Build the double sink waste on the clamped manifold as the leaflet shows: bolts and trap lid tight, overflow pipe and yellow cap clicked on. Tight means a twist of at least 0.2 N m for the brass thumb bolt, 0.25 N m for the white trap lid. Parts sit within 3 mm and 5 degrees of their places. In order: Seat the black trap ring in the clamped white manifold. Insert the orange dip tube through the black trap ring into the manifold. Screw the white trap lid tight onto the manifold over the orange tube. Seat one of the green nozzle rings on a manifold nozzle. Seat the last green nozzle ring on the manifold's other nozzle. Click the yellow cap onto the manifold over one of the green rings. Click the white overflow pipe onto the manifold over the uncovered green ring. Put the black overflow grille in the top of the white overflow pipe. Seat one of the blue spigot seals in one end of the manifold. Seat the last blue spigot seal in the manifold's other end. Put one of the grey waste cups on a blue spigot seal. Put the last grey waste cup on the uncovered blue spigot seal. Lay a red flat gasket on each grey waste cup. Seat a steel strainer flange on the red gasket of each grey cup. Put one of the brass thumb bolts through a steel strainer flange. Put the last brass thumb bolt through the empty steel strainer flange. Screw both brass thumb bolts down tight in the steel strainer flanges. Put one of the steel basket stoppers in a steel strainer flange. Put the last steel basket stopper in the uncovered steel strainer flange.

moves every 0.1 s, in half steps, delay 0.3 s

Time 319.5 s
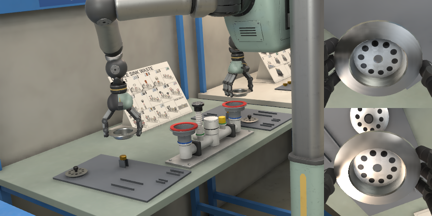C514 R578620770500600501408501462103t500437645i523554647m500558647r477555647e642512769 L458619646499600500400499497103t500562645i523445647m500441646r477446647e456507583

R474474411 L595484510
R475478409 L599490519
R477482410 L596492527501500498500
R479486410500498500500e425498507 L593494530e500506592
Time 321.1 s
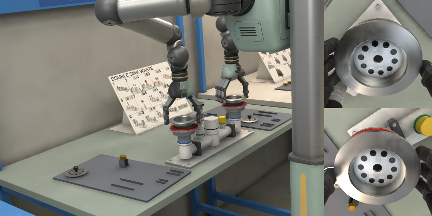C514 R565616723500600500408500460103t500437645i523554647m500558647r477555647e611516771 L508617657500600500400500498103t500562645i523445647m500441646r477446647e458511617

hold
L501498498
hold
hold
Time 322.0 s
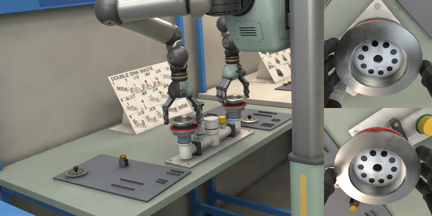C514 R565616723500600500408500460103t500437645i523554647m500558647r477555647e612516771 L508617658500600500400500498103t500562645i523445647m500441646r477446647e458511616

R501514496 L502516501
R501516496 L502518501
R501514498 L502514501
R501510498 L502510499
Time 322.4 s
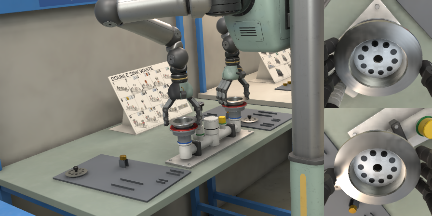C514 R565619722500600500408500460103t500437645i523554647m500558647r477555647e611518771 L508619658500600500400500498103t500562645i523445647m500441646r477446647e458513617

R501506496
Rt500505501m500494501
hold
Rr500498501
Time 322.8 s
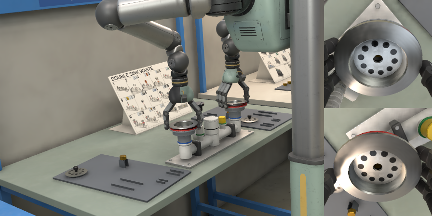C514 R565622722500600500408500460102t500438645i523553647m500558647r477555646e611519771 L508622658500600500400500498103t500562645i523445647m500441646r477446647e458515617

R501498498
R501488496
R501480496r500497500
R501474498
R501474498t500506500
R501484498
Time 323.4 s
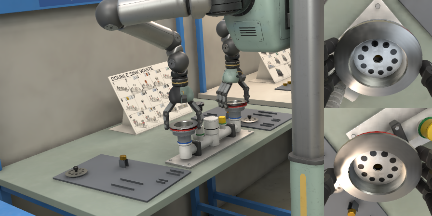C514 R565620722500600500408500460102t500438646i523553647m500558647r477555647e611518771 L508622658500600500400500498103t500562645i523445647m500441646r477446647e458515617

hold
Rt500505501r500498500
Rt500504501m500495500r500499500
R502498499502500501500t500503501i500501500m500496500
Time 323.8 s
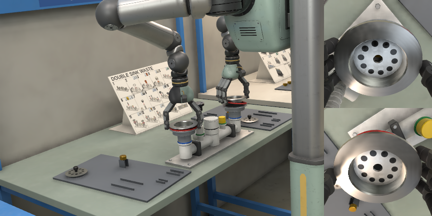C514 R565616722500600500408500460102t500438645i523553647m500558647r477555647e611516771 L508622658500600500400500498103t500562645i523445647m500441646r477446647e458515617

R502498501510500501500
R502498501516500501500r500500501e454488495
Rt500503501e458478494
R499498498504500499500
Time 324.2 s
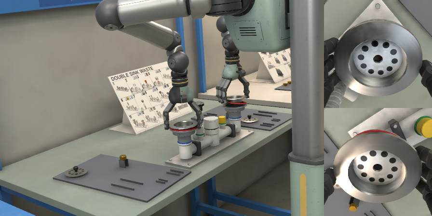C514 R565616723500600503408501460103t500437645i523553647m500557646r477555647e609517771 L508622658500600500400500498103t500562645i523445647m500441646r477446647e458515617

Rt500505501r500498500
Rt500506501i500499500m500495501 L502498499
Rt500507501r500497500
R502500499t500509501i500497500m500493501r500496500
